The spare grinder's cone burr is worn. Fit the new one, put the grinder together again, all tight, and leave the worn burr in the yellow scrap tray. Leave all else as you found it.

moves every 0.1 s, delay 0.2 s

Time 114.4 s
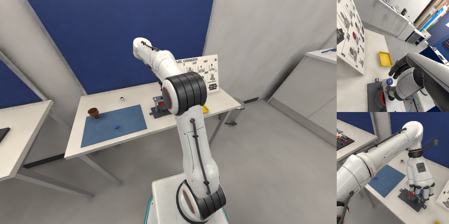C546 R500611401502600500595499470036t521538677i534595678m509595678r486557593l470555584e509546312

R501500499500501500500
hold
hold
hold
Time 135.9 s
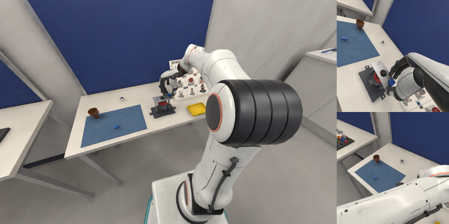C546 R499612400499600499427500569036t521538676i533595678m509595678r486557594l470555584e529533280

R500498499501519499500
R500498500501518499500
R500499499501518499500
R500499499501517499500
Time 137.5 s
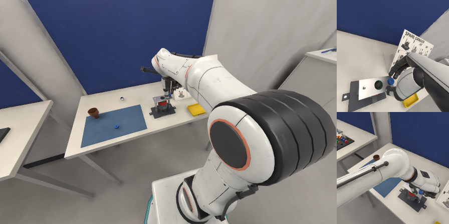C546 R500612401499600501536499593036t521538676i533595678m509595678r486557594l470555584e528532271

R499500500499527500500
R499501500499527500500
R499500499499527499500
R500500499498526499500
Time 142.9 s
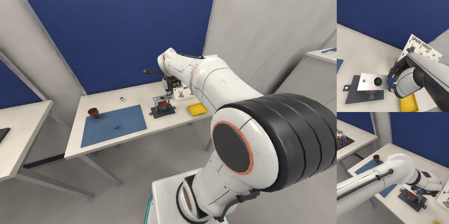C546 R500612400501600500508500600014t519549676i534585677m508582678r486561579l469560572e529532269

R497500499500484502500
R497500499500484502500
R497500499500483501500
R497500499499483501500
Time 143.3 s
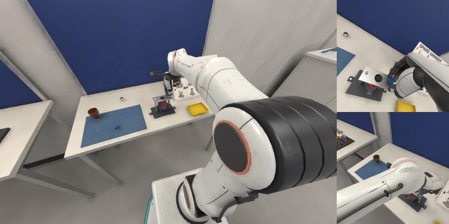C546 R500612400501600501481499598014t520548676i534585677m508582678r486561579l469560572e529532268

R497499499499483501500
R497499499499482501500
R497499499499481501500
R497499499499480502500
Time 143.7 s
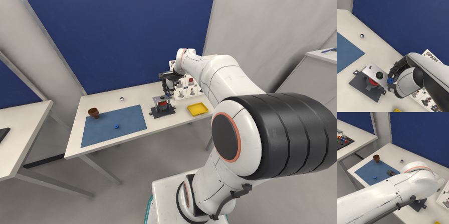C546 R500612400501600501457500590014t520548676i534585677m508581677r486561579l469560572e529532271

R497500498499479502500
R497499498499477501500
R496499498499476501500
R497499498499475501500
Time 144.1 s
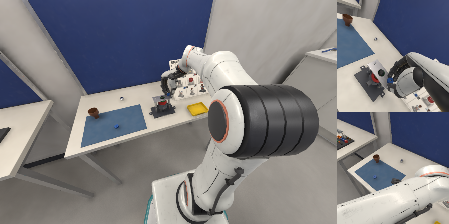C546 R500612400500600501432500573014t521548676i534585677m508581677r486561579l469560572e529532277

R497499497499473501500t506526491m501490495
R497499497498473501500
R497500497498473501500
R497500497498472501500
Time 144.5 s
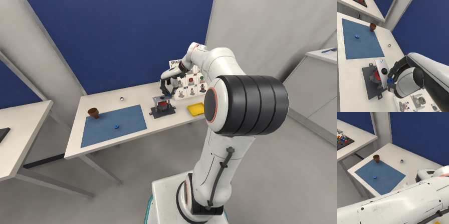C546 R500612400501600502410500543014t521548676i534585677m508581677r486561579l469560572e530534287

R497499496498473501500
R497500496497473500500
R497500496497473500500
R498500496497473500500
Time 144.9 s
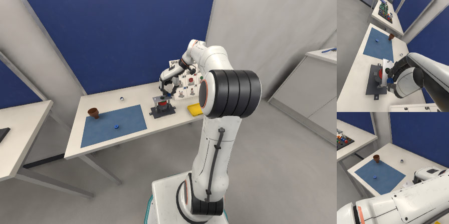C546 R499615402500600502400500503014t522547676i534585677m509581677r486561579l469560572e529541302

R498500496498474500500
R498500496498479500500
R498500496497485500500
R499500496497492500500i497488496m499491496
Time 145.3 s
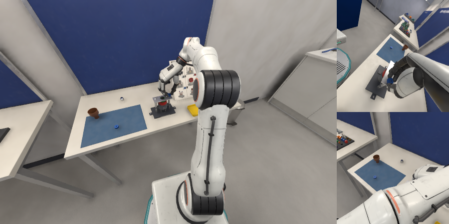C546 R499615402500600502407501464014t522547676i534584677m509581677r486561579l469560572e528547314

hold
hold
hold
Rt502514496i499494498m500496498
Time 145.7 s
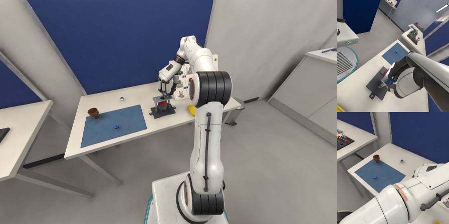C546 R499615402500600501413500451014t522547676i534584677m508580677r486561579l469560572e527550319

R499500496499500500500t501500500i501500500m501500500
Rt500499500i500501500m500501500
R499500497t501499500i500502500m500502500
Rt501500500i500503500m500503500
Rt501499499i500503500m500503500
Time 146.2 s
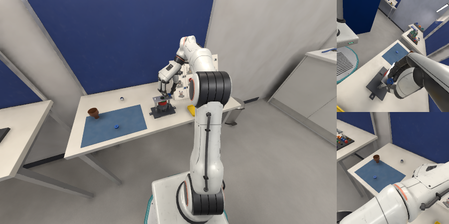C546 R499615402500600500413500450017t521544677i534585677m508581677r486561579l469560572e527550319

Rt501494499i500509500m500512500r500498505l501498504
Rt501493500i500507501m500511501l500498504
Rt501495500m501508501r500498510l501497508
Rt500500501r500498507l500499505
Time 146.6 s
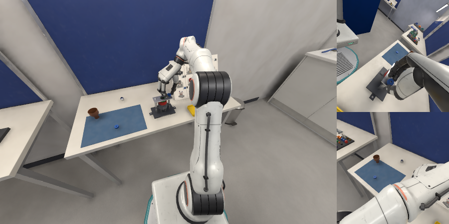C546 R500612400500600500413500451023t521542676i534588677m508585677r486561579l469559572e528547318

Rr500500505l500500504
R500498499i500501500r500500503l500500502
R500498499500503500500t500501500r500500503l501500502
R501499499500508500500l501500502
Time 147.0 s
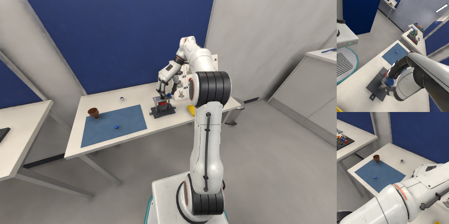C546 R500612400500600499413500451036t522537677i534594678m509595678r486558590l469557581e528547318

R501500499500515500500r500499502l501500502
R501499499501522500500l500499502
R501498499501526500500
R501498499501527501500
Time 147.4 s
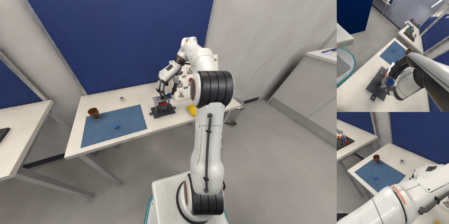C546 R500612400500600499408500462036t522538677i534595678m509595678r486557593l470556583e529546315

R501499499502527501500
R501498498502528500500
R500498498502527500500
R500499499502527501500
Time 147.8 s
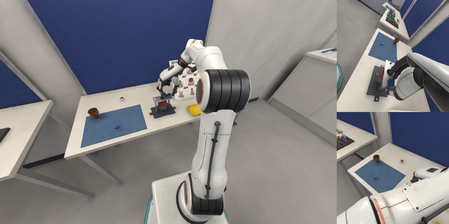C546 R500612400500600498400500495036t522538677i534595678m509595678r486557594l469555584e530539303

R501499499502527501500
R501498499502527500500
R500498499502526499500
R500498499502525499500
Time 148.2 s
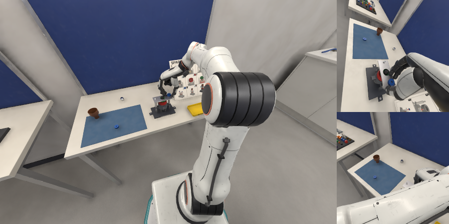C546 R499612400499600499409500541036t522538677i534595678m509595678r486557594l469555584e530535290

R501498499501524500500
R501498499501523500500
R500499499502521500500
R500498499502519499500
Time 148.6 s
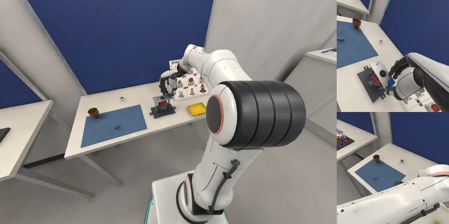C546 R499612400499600499430500572036t522538677i534595678m509595678r486557594l469555584e529533279

R501499499501518499500
R500499499501518499500
R500499499501517499500
R500499499500517499500
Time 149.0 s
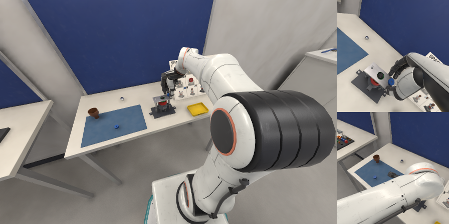C546 R499612400499600500452500588036t522538677i534595678m509595678r486557594l469555584e529532272

R500499499500516500500
R500499499501516500500
R501499499501516499500
R500500499500517499500
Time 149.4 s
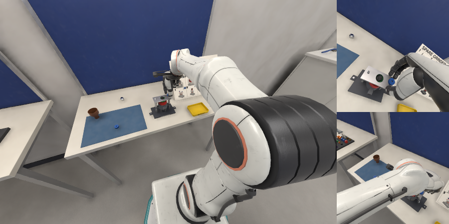C546 R499612400499600500480500598036t522538677i534595678m509595678r486557594l469555584e529532268

R500500500500518499500
R501500500500520499500
R501500500500521499500
R500499500500523499500
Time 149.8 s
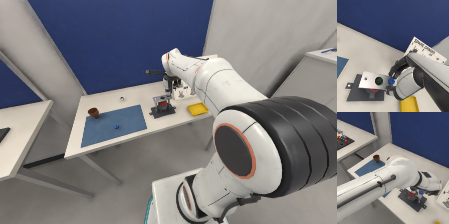C546 R499612400499600501506499600036t522538677i534595678m509595678r486557594l469555584e529532268

R500499500500526499500
R500499499499527499500
R500500499499527499500
R500500500499527499500
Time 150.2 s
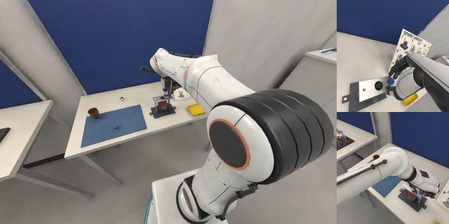C546 R499612400499600502541499591036t522538677i534595678m509595678r486557594l469555584e528532272

R500500500499527499500
R501501500499526500500
R500501499499526500500
R500501499498527500500
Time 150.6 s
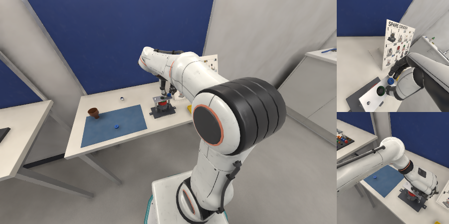C546 R500611401500600502574498568036t522538677i534595678m509595678r486557594l469555584e523533281

R500500499498527499500
R500501500498527499500
R500501500499526500500
R500501499499526500500
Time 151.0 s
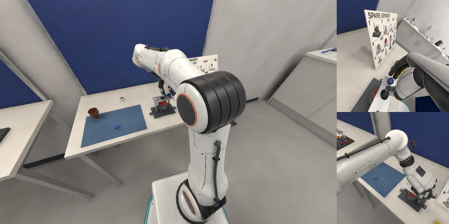C546 R500611401501600502594499533036t522538677i534595678m509595678r486557594l469555584e517536292

R501500499498527501500
R500501499498527501500
R500501499499524500500
R500501499499518500500
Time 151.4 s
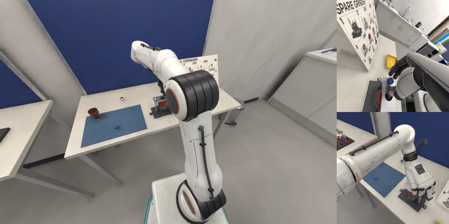C546 R500611401501600502600499493036t522538677i534595678m509595678r486557594l469555584e512542304

R501501499499511501500
R501501499499505501500
hold
hold
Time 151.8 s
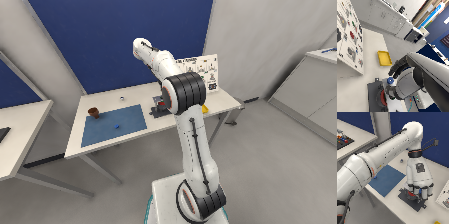C546 R500612401501600501594499466036t522538677i534595678m509595678r486557594l469555584e509547312

hold
Rt500506500i500495500m500495500
hold
Rt500506500i500494500m500495500
Rt500505500i500494500m500495500
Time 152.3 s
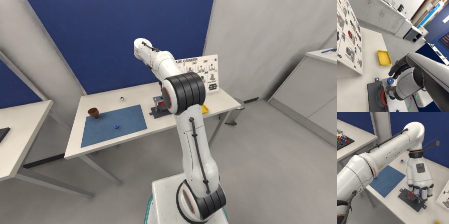C546 R500612401501600501594499465033t522539677i534594678m509594678r486557594l469555584e509547313

Rt499505500i500494500m500495500
Rt499505500i500499500m500495500
Rt500501500m500495500
Rt501507498i499494499m500497499r500500499
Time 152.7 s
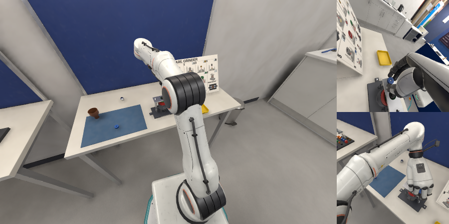C546 R500612401501600501594499465020t522546677i534588679m509587678r486557594l469555584e509547313

Rt501517494i498489497m499493496r500501496l501501497
Rt502521493i498487496m499492495r500500496l501501496
R501499499500497500500r500500496
R501499499500491500500t502521493i498488496m500491496r500500496l501501496
R500499499500485500500t502522493i498487496r500500496
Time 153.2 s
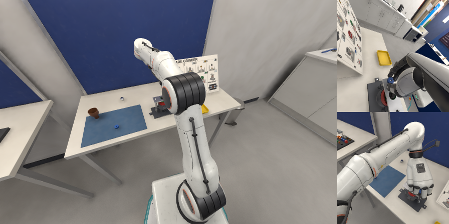C546 R500612401501600500594499465016t522548677i534586679m509584677r486557591l470556582e509547313

R500498499500478500500r500501496l500501497
R501498499500474500500t503525492i497486496m499489496r500501496l500501497
R501499499501473500500t503527491i496485495m499488495r500501496l500501497
R500499499501473500500t503528490r499501496l500501497
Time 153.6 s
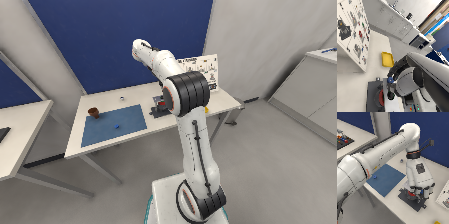C546 R500612401501600500599499486015t521549677i535586678m509584677r486557586l470557578e511543307

R500498499501473500500l500501497
R500498499501473501500i497484494r499502498
R500498499501473501500
R500498499501473500500
